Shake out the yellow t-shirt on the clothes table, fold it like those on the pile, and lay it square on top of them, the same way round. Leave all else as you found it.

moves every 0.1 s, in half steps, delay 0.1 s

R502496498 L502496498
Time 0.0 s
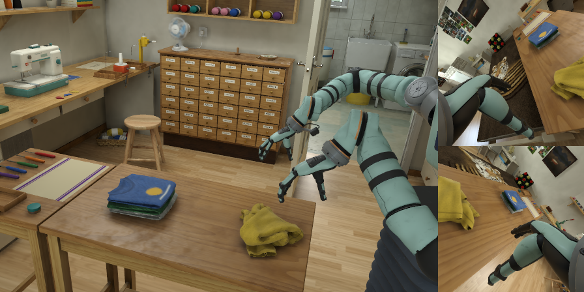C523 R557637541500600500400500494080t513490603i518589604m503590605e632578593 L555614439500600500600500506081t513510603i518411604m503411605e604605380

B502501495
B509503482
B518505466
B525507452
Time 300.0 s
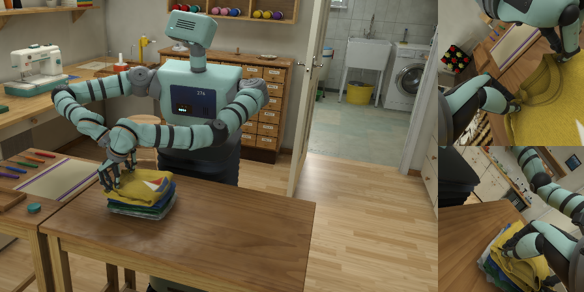C523 R432654540522597495595478478000t512533606i518542605m502540606e357611602 L426655509522597495595478478000t512469606i514457605m503457606e503614535

hold
R504496502498500500500t502515495i499493497m502496497 L502498502t502484494i502510496m501504497
Rt501503498i500503500m501505499 Lt501496497i503500499m500495499
Rt501490499i500515501m501518501 L502494502t501509499i502487501m500485500
R502494502t501486499i500515500m500518500 L502492502t500513499i501483500m500485500
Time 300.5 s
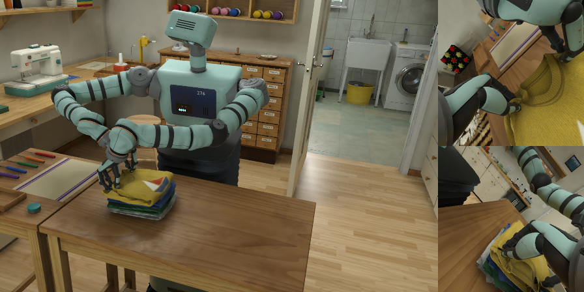C523 R433654540522597494595477478002t512531605i518545606m502546606e356611603 L425655509522597495595478478004t513469605i517454605m503451605e503614535

R500492502t501485499i500517499m501515499 L500492502t500514500i501483500m500487500
R500490502t500491500i500510499 L500490502t500508500i501491500m500494500
R500486502t500497500i500505500 L502486502t500503500i500497500
R500484502m500501500 L502482502
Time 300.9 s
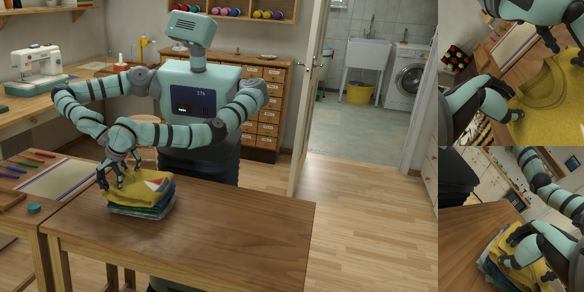C523 R432652540522597494595477478030t513518605i518561605m503561605e356610603 L425653509522597495595478478030t513482605i518439606m503439605e502613535

R500480502 L502480502
R500480502 L504480502
R502486502 L504486502
hold
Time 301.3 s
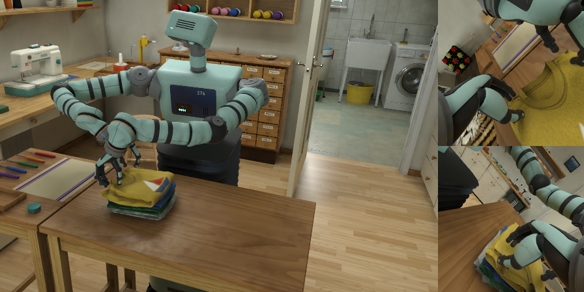C523 R432649540522597494595477478030t513518605i518561606m503561605e356608603 L425650509522597495595478478031t513482605i518439606m503439606e502611535

hold
hold
R500488504t500495500i500505500m500505500 L504486502t500505500i500496500m500495500
R498478508500498498500t500489500i500510500m500510500 L506474500t500510500i500490500m500490500
R495466512t500484500i500515500m500515500 L510460499t500515500i500485500m500485500
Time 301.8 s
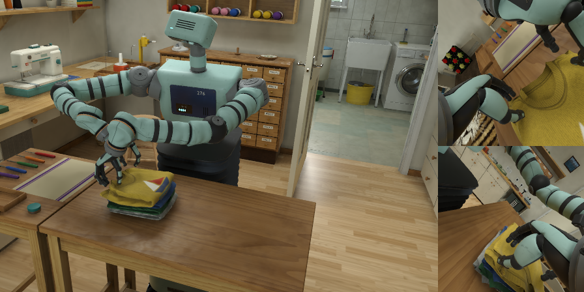C523 R431647541522597494595477479035t513516605i518563606m503564605e355607604 L425648509522597495595478478035t513485605i518437606m503437606e502610534

R493458516t500482500i500517500m500517500 L514448497500500502500t500517500i500483500m500483500
R491454522500500498500t500482499i500515500m500518500 L522440493t500518499i500485500m500482500
R489454527t500487498i500511499m500513500 L531436488500500502500t500514498i500490499m500486499
R486456531500500498500i500507498 L543438484i500493498
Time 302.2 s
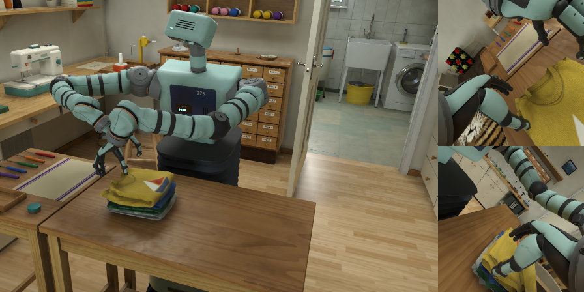C523 R429639545524597494595476479078t513494605i518584606m503585606e353602609 L428637507521598495595479478077t513505605i518416606m503415606e506605532

R486462535t500497499 L553442481500502502500
R488468537500500498500 L559448479502502502500i500497499m500499500
R488468537 L561456477502502502500
R488470537 L563462477
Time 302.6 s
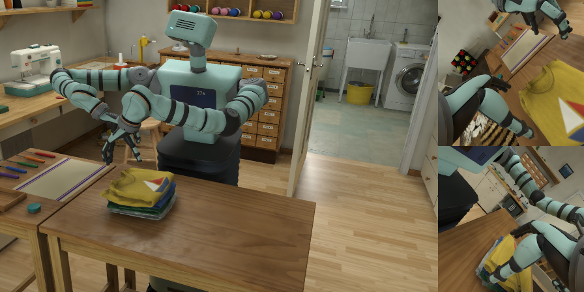C523 R426631552525597494594474479080t513490603i518586605m503589605e351595618 L439626502519598495595481477081t513510603i518411604m503410605e516601527

R490474538 L563466477
R490478536 L559474481
R492482530 L553482483
R495488522 L541488486
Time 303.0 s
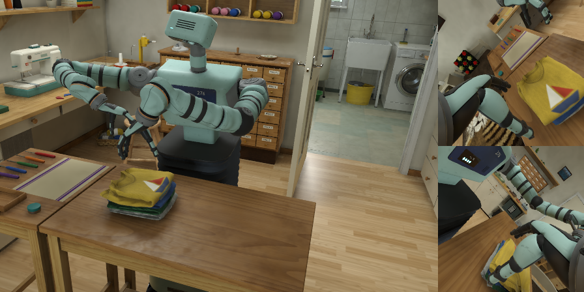C523 R423626560525597494594474479080t513490603i518586605m503589605e351588627 L452620498518598495595481477081t513510603i518411604m503410605e525600525

R497492514 L526492493
R500494508 L514494497
L506496500
hold
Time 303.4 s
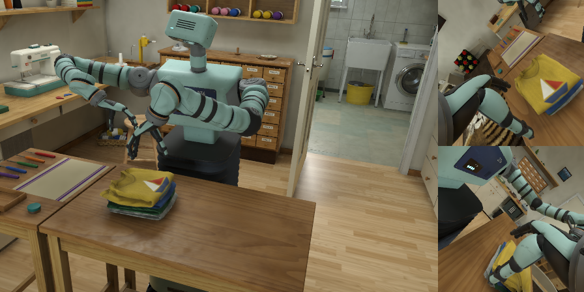C523 R422625562525597494594474479080t513490603i518586605m503589605e351587629 L457619496518598495595481477081t513510603i518411604m503410605e528599524

R502498502
hold
hold
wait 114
L498504498
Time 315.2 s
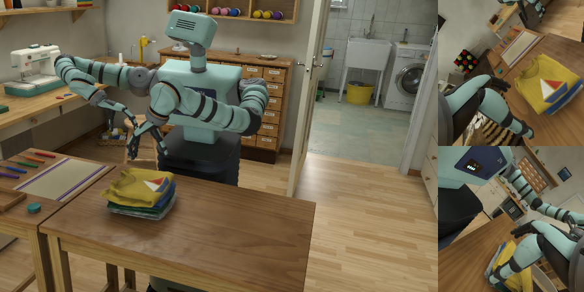C523 R422625562525597494594474479080t513489603i518588605m503589605e351587629 L457619496519598495595481477081t513510603i518411604m503410605e528599524

L492512494500498504500
L485526489502496506500
L479536483502494508500
L475546483502494508500
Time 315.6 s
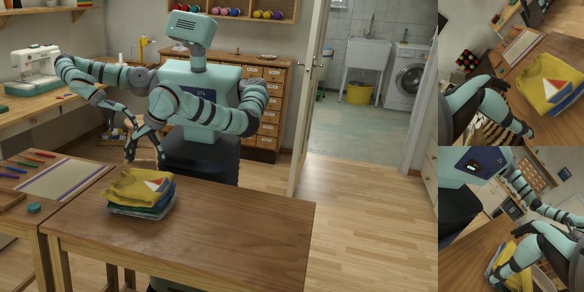C523 R422625562525597494594474479080t513489603i518588605m503589605e351587629 L454623494516599497596484479081t513510603i518411604m503410605e525603525

L477552485501494510500
L479556487499492510500
L482556491499492510500
L486558495502496508500
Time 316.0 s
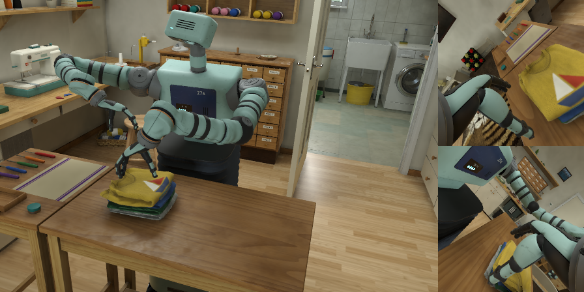C523 R422625562525597494594474479080t513489603i518588605m503589605e351587629 L448636490509600499598490484081t513510603i518411604m503410605e522611527

L488560499500498506500
L492554502500498506500
L494548502500498504500
L498536502500498504500
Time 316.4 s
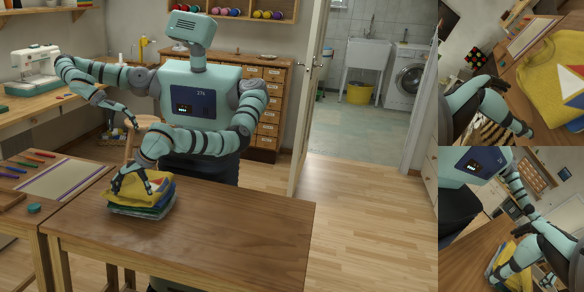C523 R422625562525597494594474479080t513489603i518588605m503589605e351587629 L445649489505600500599495485081t513510603i518411604m503410605e520618529

L500524502
L502520502
L502518504
L504514508
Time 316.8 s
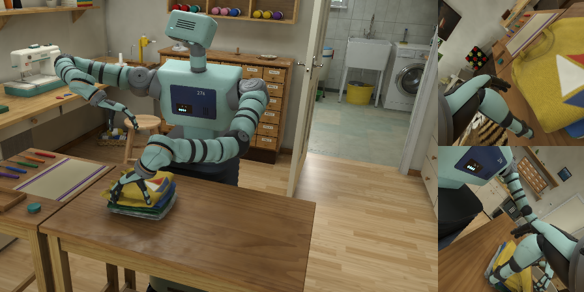C523 R422625562525597494594474479080t513489603i518588605m503589605e351587629 L444655489504600500599496486081t513510603i518411604m503410605e521621530

L503506512
L505500514
L505498516
L505498518
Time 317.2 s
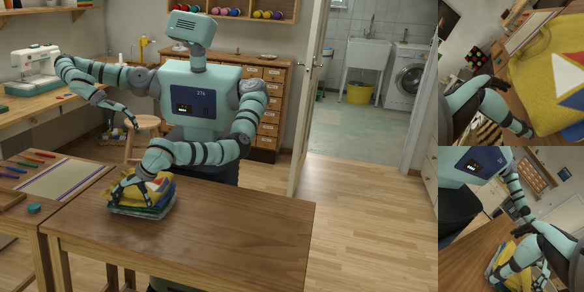C523 R422625562525597494594474479080t513489603i518588605m503589605e351587629 L444657491504600499599496486081t513510603i518411604m503410605e523624530

L505496516
L505496514
L503496512
L503496510
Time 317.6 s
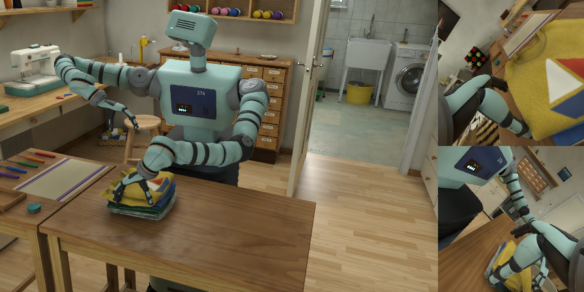C523 R422625562525597494594474479080t513489603i518588605m503589605e351587629 L445657494504600499599496486081t513510603i518411604m503410605e525625530

L505496510
hold
hold
hold
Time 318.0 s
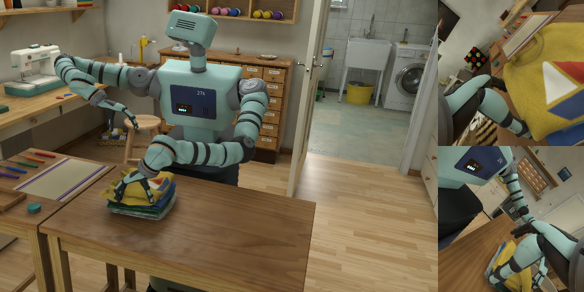C523 R422625562525597494594474479080t513489603i518588605m503589605e351587629 L445657496504600500599496486081t513510603i517411604m503410605e526626530

hold
L502498502
hold
Li501500500
hold
hold
Li501501500
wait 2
Li500501500
Li500503501
Li500504501
Li500505501
Li500506501
Li500506501
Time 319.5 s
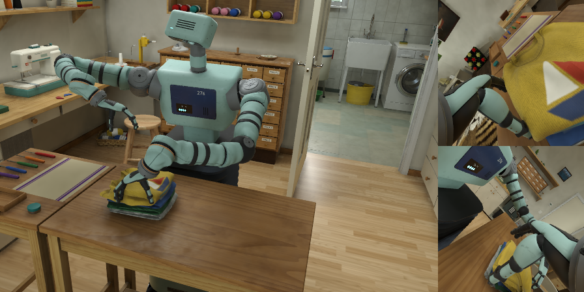C523 R422625562525597494594474479080t513489603i518588605m503589605e351587629 L445657496504600500599496486081t513510603i518415605m503410605e526626530

Li500506502
Li500505502
Li500505501
hold
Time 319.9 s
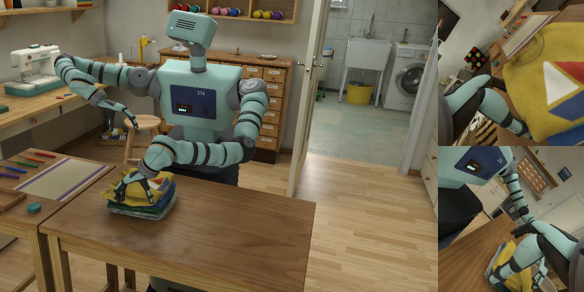C523 R422625562525597494594474479080t513489603i518588605m503589605e351587629 L445657496504600500599496486081t513510603i517420606m503410605e526626530

hold
hold
hold
hold
hold
hold
hold
hold
Li501500500
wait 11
Li500500501
hold
hold
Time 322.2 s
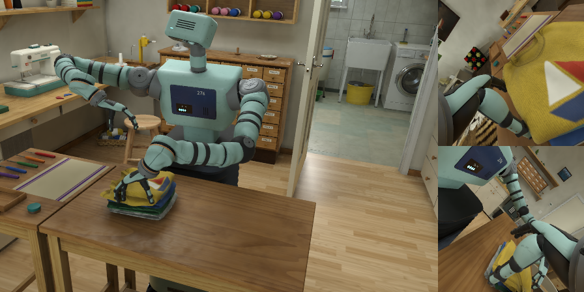C523 R422625562525597494594474479080t513489603i518588605m503589605e351587629 L445657496504600500599496486081t513510603i517422607m503410605e526626530

Li500500499
Li500498499
Li500497499
Li500497499
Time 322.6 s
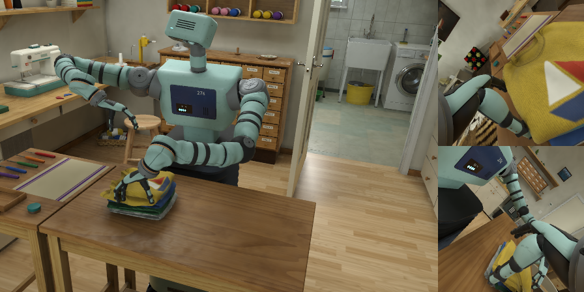C523 R422625562525597494594474479080t513489603i518588605m503589605e351587629 L445657496504600500599496486081t513510603i517420606m503410605e526626530

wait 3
Li500500501
Li501501501
hold
hold
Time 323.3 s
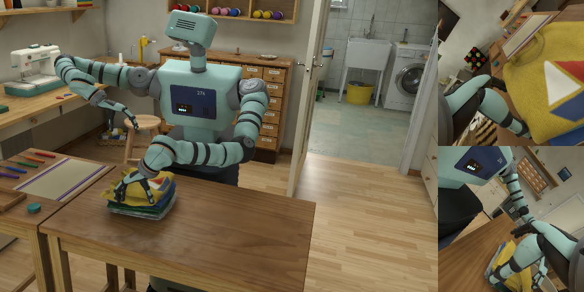C523 R422625562525597494594474479080t513489603i518588605m503589605e351587629 L445657496504600500599496486081t513510603i518420606m503410605e526626530

hold
hold
Li500499499
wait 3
Li500500501
Li500501501
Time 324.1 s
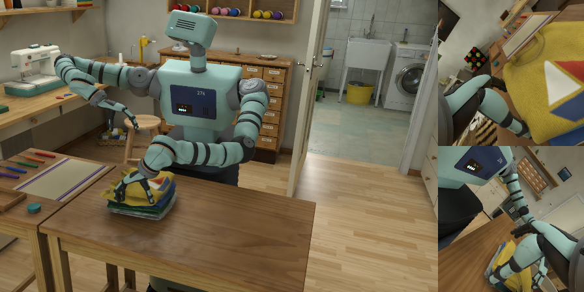C523 R422625562525597494594474479080t513489603i518588605m503589605e351587629 L445657496504600500599496486081t513510603i517419606m503410605e526626530

hold
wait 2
Li501500499
Li501499499
hold
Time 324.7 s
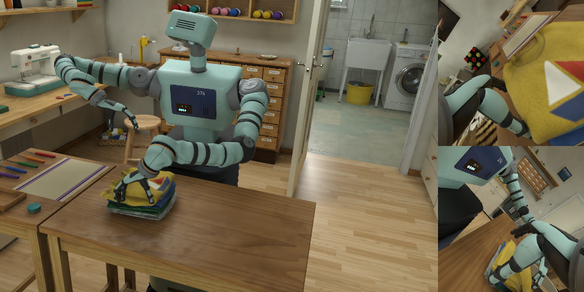C523 R422625562525597494594474479080t513489603i518588605m503589605e351587629 L445657496504600500599496486081t513510603i518420606m503410605e526626530

hold
Li500501501
Li500502501
hold
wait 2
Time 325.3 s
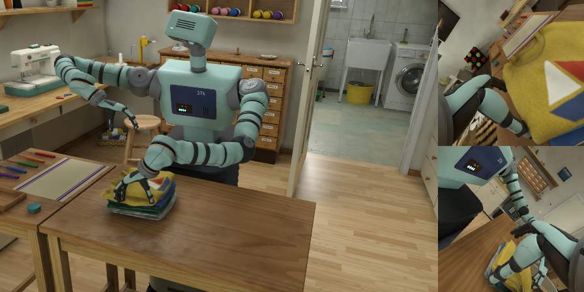C523 R422625562525597494594474479080t513489603i518588605m503589605e351587629 L445657496504600500599496486081t513510603i517420606m503410605e526626530

hold
hold
Li501500500
Li501500500
Li500499500
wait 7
Li500499499
hold
hold
hold
Li501500500
Li501501501
Li500502501
hold
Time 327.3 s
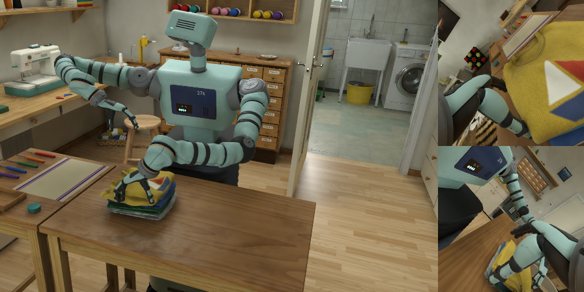C523 R422625562525597494594474479080t513489603i518588605m503589605e351587629 L445657496504600500599496486081t513510603i518419606m503410605e526626530

hold
hold
hold
hold
Li501500500
hold
hold
hold
hold
hold
hold
hold
hold
hold
hold
hold
hold
hold
Li499500500
hold
hold
hold
Li501500500
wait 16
L502496504500496500500
L502496506500492500500
L504496506500490500500
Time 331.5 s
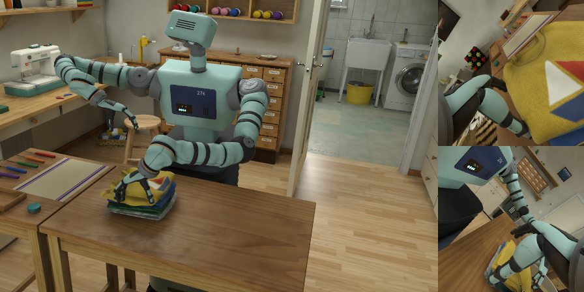C523 R422625562525597494594474479080t513489603i518588605m503589605e351587629 L445657496504600500599496488081t513510603i517420606m503410605e526626530

L504496506500490500500
L504496506
Li501499500
hold
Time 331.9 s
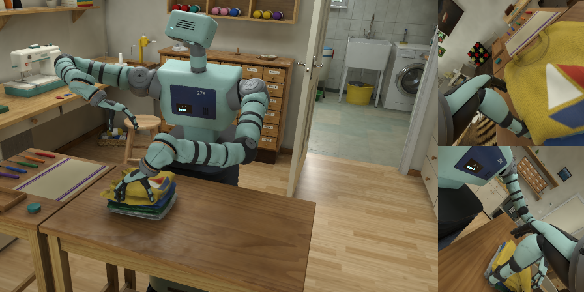C523 R422625562525597494594474479080t513489603i518588605m503589605e351587629 L445657497504600500600496494081t513510603i517420606m503410605e528626530

hold
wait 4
L500496494500502502500
L497494484500504502500i499500500
L497490478498506500500i499496499
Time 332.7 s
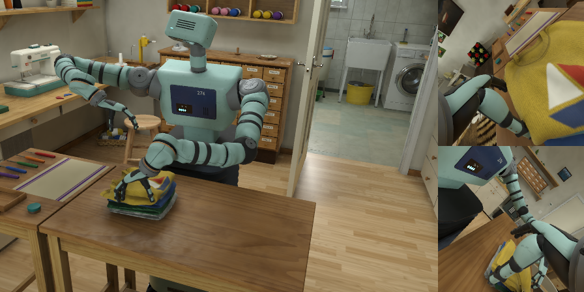C523 R422625562525597494594474479080t513489603i518588605m503589605e351587629 L445657496503600500600497492081t513510603i518419606m503410605e526626530

L497482474498506498500i500493498
L501462474500506498500i500493498
L507442480498508498500
L512434491498506496500
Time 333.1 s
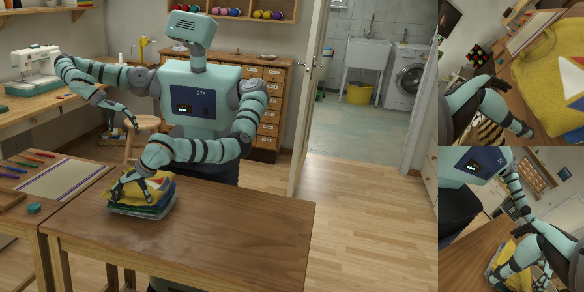C523 R422625562525597494594474479080t513489603i518588605m503589605e351587629 L444651490504600500599496487081t513510603i518412604m503410605e521618529

L518434501498504494500i500499500
L524434507498506494500
L526434509498506496500
L528436509498506494500
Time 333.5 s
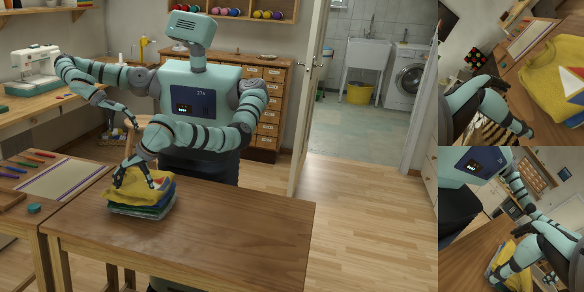C523 R422625562525597494594474479080t513489603i518588605m503589605e351587629 L448637490508600498598492483081t513510603i517411604m503410605e523610526

L530438510500506494500
L529442512500504494500
L529444514498504492500
L527450513498504494500
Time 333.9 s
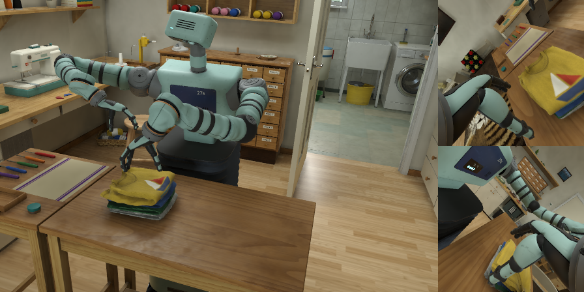C523 R422625562525597494594474479080t513489603i518588605m503589605e351587629 L454624492513599497597487479081t513510603i517411604m503410605e526603525

L525460511500504496500
L520472509500504496500
L514482507
L508488504
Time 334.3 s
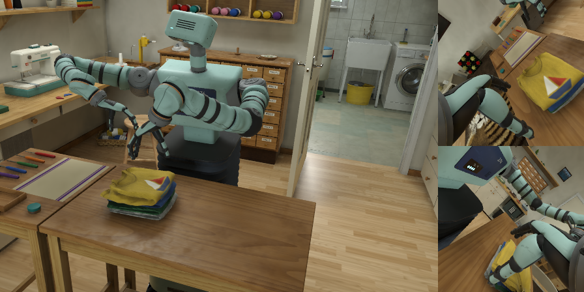C523 R422625562525597494594474479080t513489603i518588605m503589605e351587629 L458617494516599496596483477081t513510603i517411604m503410605e529599524

L504494502
hold
hold
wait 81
R502488502e500500496 L504488502e498482502
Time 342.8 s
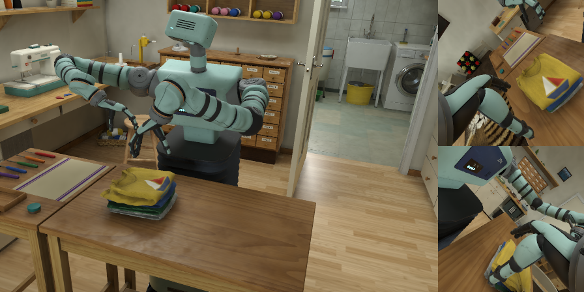C523 R422625562525597494594474479080t513489603i518588605m503589605e351587629 L459616494516599496596483477081t513510603i517411604m503410605e529599524

R502472504e498500498 L504470504498500500500e500462508
R504458506e498498498 L504454506e495446516
R504450506498500500500e500496496 L504446506e489440519
R502442504e502492492 L504442504e485438519
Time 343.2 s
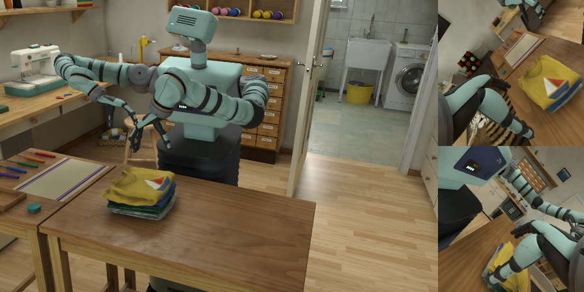C523 R422618563525597494594474479080t513489603i518588605m503589605e351585630 L459609494516599495596483477081t513510603i517411604m503410605e529588527

R502450500e502492492 L502452502e485446517
R502460498e502490492 L502462500e487456517
R502462498e504486494 L502462498e485458517
R502460500e504486494 L504462500e485456517
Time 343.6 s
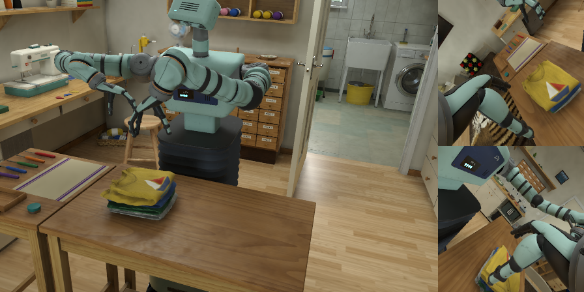C523 R422608562526596494594474479080t513489603i518588605m503589605e352582629 L459599494516599495596483477081t513510603i517411604m503410605e526576531

R502460502e506486494 L504462502e485456517
R504464502e506486494 L502464502e483458517
R504476500502500500500e506492492 L502478502500500500500e483468515
Re504504492 Le488488507
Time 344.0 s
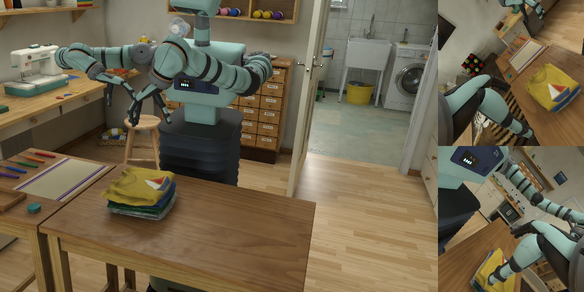C523 R422600562525597494594474479080t513489603i518588605m503589605e353578629 L459591494516599495596483477081t513510603i517411604m503410605e524568534

L502498498500500500500
hold
L504494502
hold
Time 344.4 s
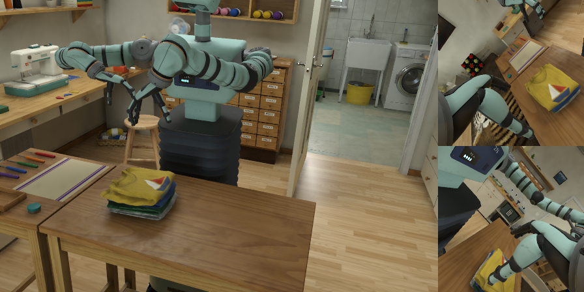C523 R422600562526597495594474479080t513489603i518588605m503589605e354579628 L459592493517599496596483477081t513510603i517411604m503410605e523568534

hold
hold
R502496502 L502496502
hold
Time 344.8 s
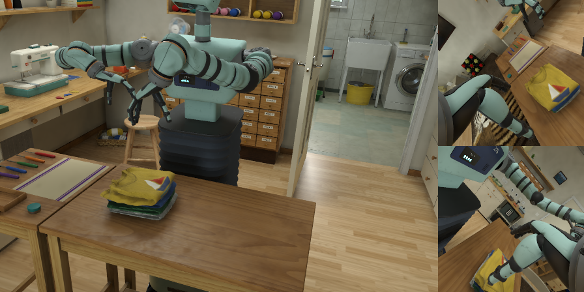C523 R422600562526597494594474479080t513489603i518588605m503589605e353579628 L459591494516599495596483477081t513510603i517411604m503410605e523568534

hold
hold
hold
hold
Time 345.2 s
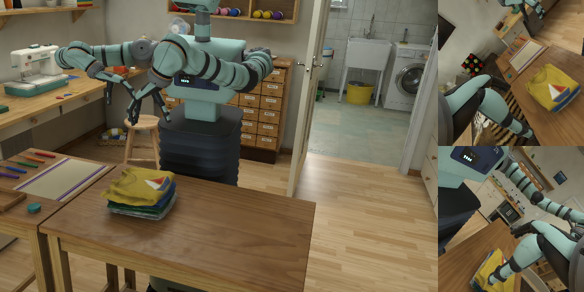C523 R422600562526597495594474479080t513489603i518588605m503589605e353579628 L459591494517599496596483477081t513510603i517411604m503410605e523568534

hold
hold
hold
hold
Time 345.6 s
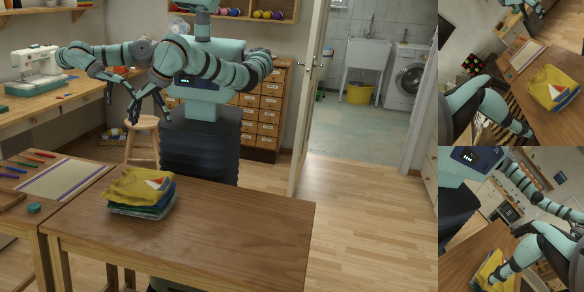C523 R422600562526597494594474479080t513489603i518588605m503589605e354579628 L459591494517599496596483477081t513510603i517411604m503410605e523568534

hold
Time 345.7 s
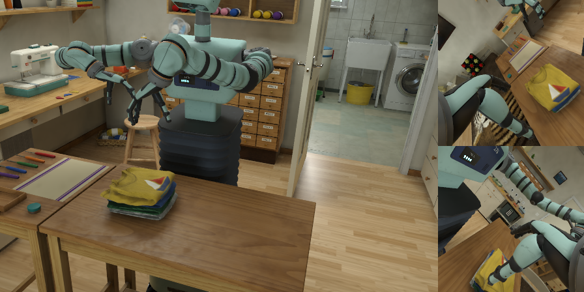C523 R422600562526597495594474479080t513489603i518588605m503589605e353579628 L459591494517599496596483477081t513510603i517411604m503410605e523568534

hold
hold
hold
hold
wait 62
done
